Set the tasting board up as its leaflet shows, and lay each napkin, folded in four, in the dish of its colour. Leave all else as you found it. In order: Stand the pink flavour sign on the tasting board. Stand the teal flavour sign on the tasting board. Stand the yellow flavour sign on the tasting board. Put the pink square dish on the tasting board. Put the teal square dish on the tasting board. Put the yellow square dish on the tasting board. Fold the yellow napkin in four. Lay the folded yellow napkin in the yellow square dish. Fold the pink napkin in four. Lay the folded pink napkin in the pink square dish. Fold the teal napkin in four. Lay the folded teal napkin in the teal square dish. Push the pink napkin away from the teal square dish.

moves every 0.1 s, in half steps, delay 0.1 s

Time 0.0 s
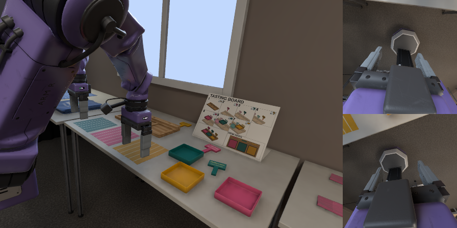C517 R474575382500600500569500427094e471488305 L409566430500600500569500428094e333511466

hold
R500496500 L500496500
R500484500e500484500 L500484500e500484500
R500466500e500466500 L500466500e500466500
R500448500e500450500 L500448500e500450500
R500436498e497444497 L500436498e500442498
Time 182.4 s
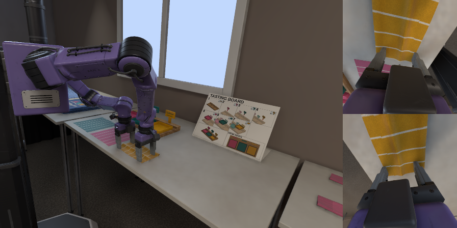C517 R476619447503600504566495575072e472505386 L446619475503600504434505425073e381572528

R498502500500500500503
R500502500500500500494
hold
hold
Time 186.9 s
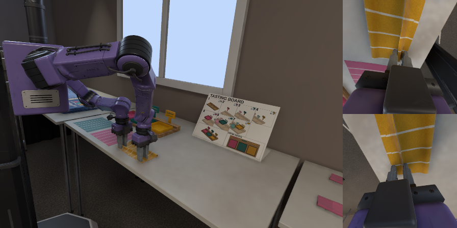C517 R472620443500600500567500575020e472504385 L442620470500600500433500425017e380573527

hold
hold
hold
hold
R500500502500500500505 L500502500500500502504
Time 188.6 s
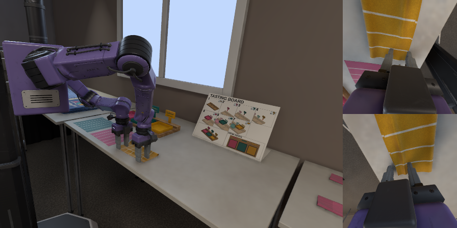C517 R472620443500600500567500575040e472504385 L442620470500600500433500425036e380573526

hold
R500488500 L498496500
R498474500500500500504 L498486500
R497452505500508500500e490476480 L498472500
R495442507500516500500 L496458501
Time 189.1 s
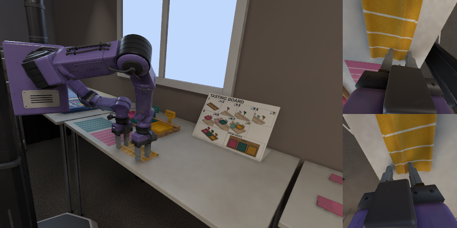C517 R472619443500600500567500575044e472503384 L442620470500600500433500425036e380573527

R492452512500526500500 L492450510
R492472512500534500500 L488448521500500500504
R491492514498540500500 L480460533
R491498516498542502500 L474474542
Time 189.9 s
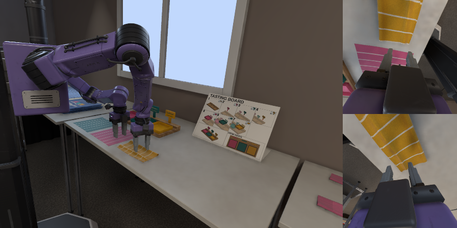C517 R470609447500600500589500545044e470497387 L436608479500600500433500425040e378568538

R491500514500540500500 L464494551
R491500514500542500500 L464494551500500500497
R491500516500542500500 L464494551
R493500516500542500500e498494521 L464492551
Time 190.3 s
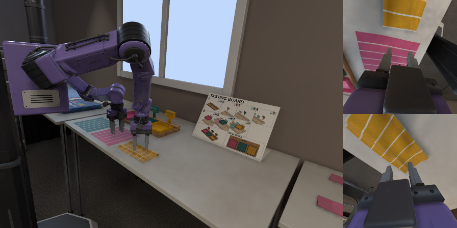C517 R468609450500600500598500522044e470495391 L430607488501600499433500425040e370568545

R491500516500540500500 L464492551500500502500
R491500516500540500500 L462492551
R491498516500540500500 L461494549
R494498518500540500500 L461494549500500500505
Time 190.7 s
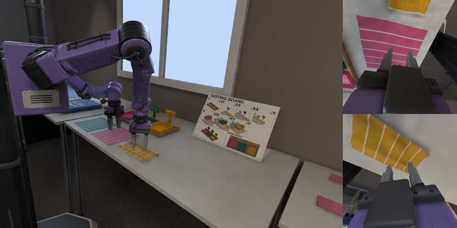C517 R467610452500600500600500500044e470494395 L425605496500600499433500425040e362566552

R493496516502540500500 L463492549
R493498516502540500500e496492519 L465492548500500502497
R493498514500542500500e496494519 L467492548
R491498516500542500500 L468492550
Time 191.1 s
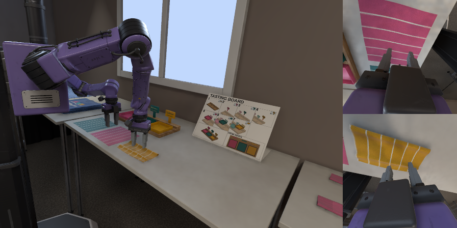C517 R466609455500600500597500476044e469491400 L418604504501600499433500425044e353564557

R490502519500542500500 L466494550e443488518
R488506521500540500500 L464496553
R488520521500538500500 L463496549
R488532521500534500500 L466496544502500500505
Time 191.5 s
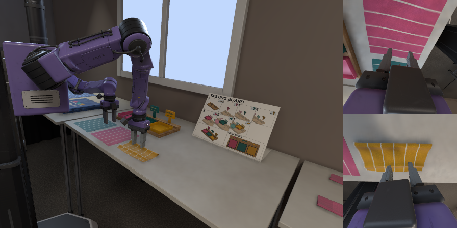C517 R464609458500600500588500453044e468490405 L413603513500600499433499425042e343561561

R489536517500528500500 L475498534
R490528512500520500500 L481498525
R493514508502512500500 L489500515500500500497
R497506503
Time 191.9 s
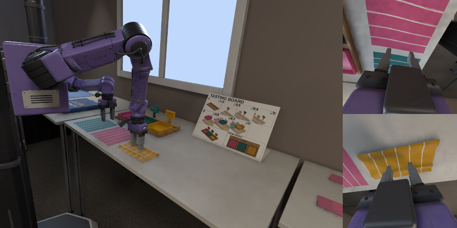C517 R462615462500600499576500435044e467492413 L407602521500600500433500425047e335558563

hold
hold
hold
hold
R500502500
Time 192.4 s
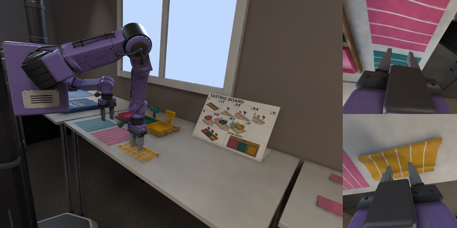C517 R462615462500600500575500433044e467492413 L407602522500600500433500425044e334558563

R498506500
R498510502
R498514502500498500500
R499516504e505516503
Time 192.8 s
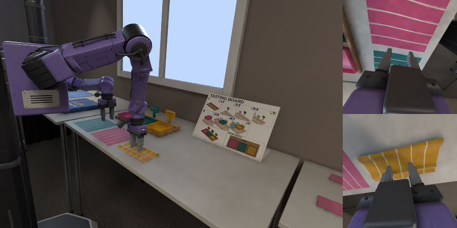C517 R462616463500600500575500433044e467493414 L406602521500600500433500425044e334558563

R500516502e505518503
R500514502
R500508502
R500506500
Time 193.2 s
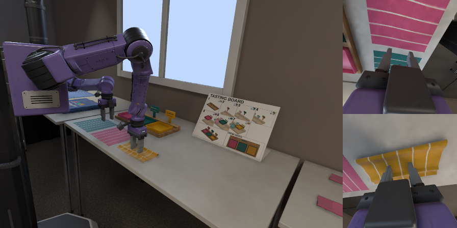C517 R462619463500600500575500434044e468495415 L407602521500600500433500425044e334558563

R500504500
hold
hold
R500502500500500500493
hold
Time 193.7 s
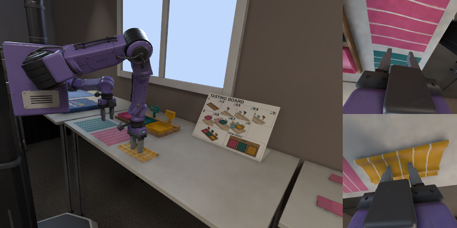C517 R462620463500600500575500434044e468496415 L406602522500600500433500425044e334558563

hold
hold
R500502500500500500495
hold
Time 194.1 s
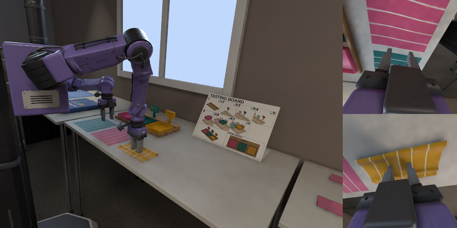C517 R462620463500600500575500434037e468496415 L406602521500600500433500425044e334558563

R500502500500500500494
hold
R500502500500500500495
hold
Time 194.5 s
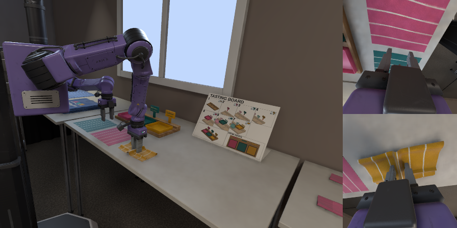C517 R462620463500600500575500434027e468496415 L406602521500600500433500425044e334558563

R500502500500500500494
hold
R500502498500500500494
hold
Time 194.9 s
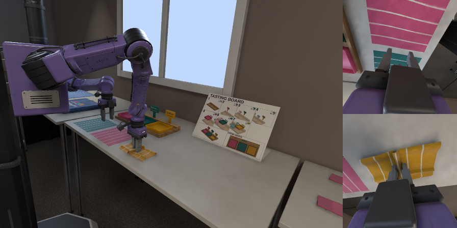C517 R462620463500600500575500434016e468496415 L406602521500600500433500425044e334558563

R500502498500500500497
hold
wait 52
R502494498
R502488498
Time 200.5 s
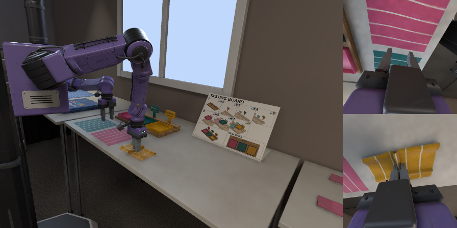C517 R462620463500600500575500434008e468496415 L406602522500600500433500425044e334558563

R502474498
R500464498
R500450500
R498444500
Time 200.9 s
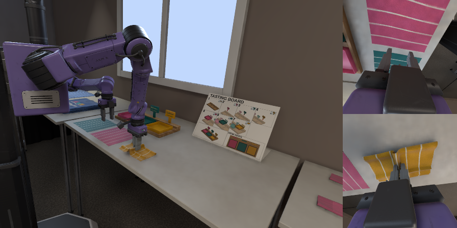C517 R462616463500600500575500434008e467493414 L407602521500600500433500425044e334558563

R501440504498498500500e495470468
R501440506498496502500
R504444507498490500500
R504446509500484500500
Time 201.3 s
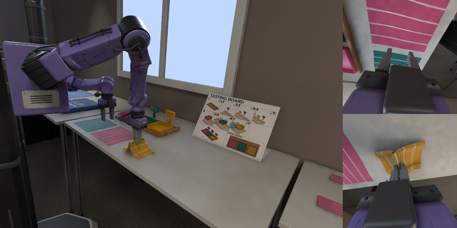C517 R462606463500600500576500435008e466488409 L406602522500600500433500425044e334558563

R506450511500476500500
R507452515500470500500
R508456517500466500500
R508458519500464500500
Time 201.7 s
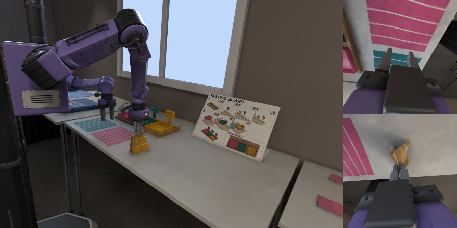C517 R463597465500600500583500445008e465484404 L406602522500600500433500425044e334558563

R508460519500466500500e503502483
R506464517500468500500
R505472513500474500500
R502480510500480500500
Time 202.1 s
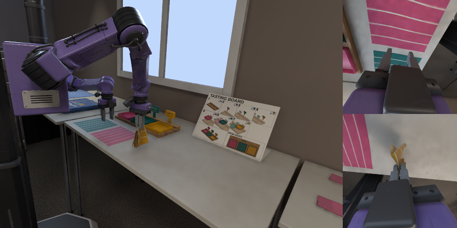C517 R464591468500600500592500461008e465484401 L406602521500600500433500425044e334558563

hold
hold
hold
R500500500500500500495
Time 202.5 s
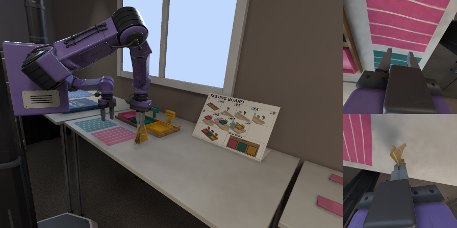C517 R464588469500600500596500471004e465484401 L406602521500600500433500425044e334558563

hold
hold
hold
hold
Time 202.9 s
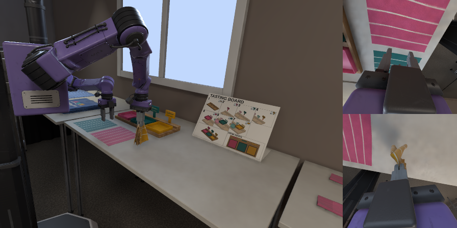C517 R465588469500600500596500471002e465484401 L406602521500600500433500425044e334558563

hold
hold
hold
hold
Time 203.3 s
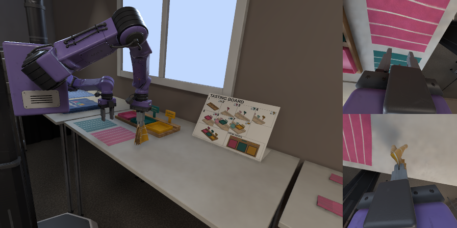C517 R465588469500600500596500471002e465484401 L406602521500600500433500425044e334558563

hold
hold
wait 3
R501500506500498500500
R504500509500494498500
